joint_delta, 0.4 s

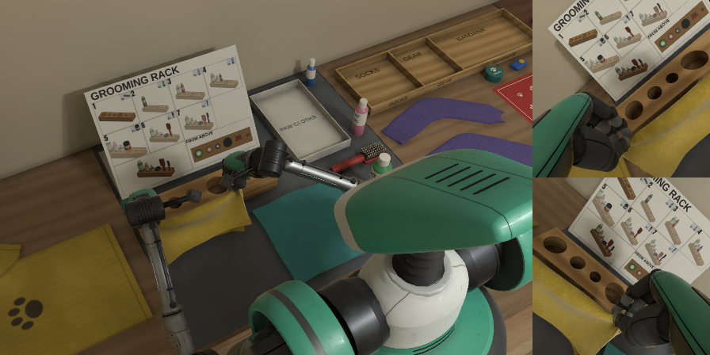R joints 47 10 -49 96 14 -89 48, 527 33 163, 1 5 -100, 100 8 1, 0, tips 17 50 120, 21 59 127, 2 54 125, -12 49 122, -28 52 109. L joints 24 22 -4 106 28 -86 3, 536 239 161, 0 -5 -100, -98 18 -1, 0, tips 16 -47 121, 22 -58 125, 3 -55 124, -12 -50 122, -28 -52 109. Torso joints 313. Base. Camera -240 456 1272, 53 -35 -77, -53 -85 3

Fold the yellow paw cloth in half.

Rt505529480i499472487m502488494r500500500l500500500 Lt505468479i497524489m502511495r500500500l500500500 B500500500
